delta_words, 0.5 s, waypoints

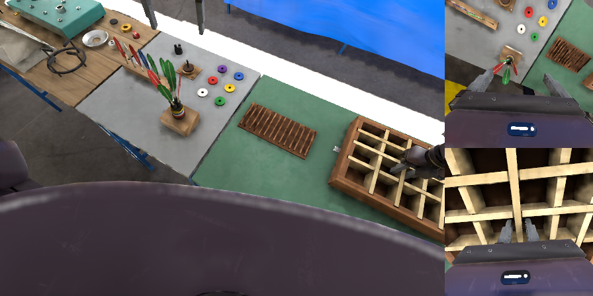R 603 623 197, 0 100 0, 86 0 -52, 28. L -112 295 472, 0 100 0, 99 0 -17, 110. Base. Camera 660, 0 91 42, 100 0 0

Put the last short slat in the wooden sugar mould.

R left 1 up 61 near 2 tipaway 0 open 40 L right 0 B500500500
